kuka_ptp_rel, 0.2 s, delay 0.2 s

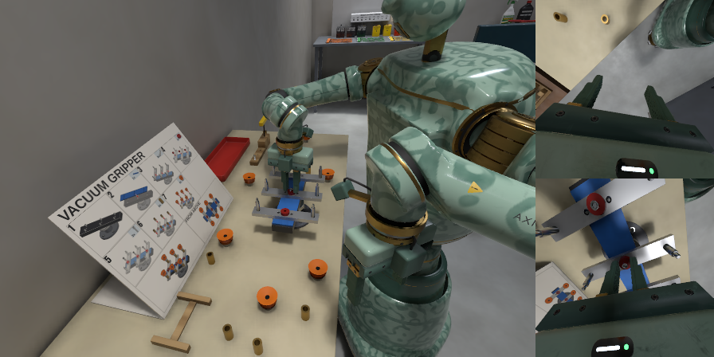R joints 86 19 -76 112 -146 131 168, 404 -34 104, 0 0 -100, -82 57 0, 19. L joints 117 82 -92 129 145 -124 13, 361 356 182, 0 -1 -100, -98 -22 0, 74. Torso joints 285. Base. Camera 545 597 566, -10 -83 -55, -98 17 -7

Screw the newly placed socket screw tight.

R: PTP_REL {A1 2.95, A2 0.53, A3 -3.13, A4 0.03, A5 4.89, A6 -4.95, A7 -18.44}
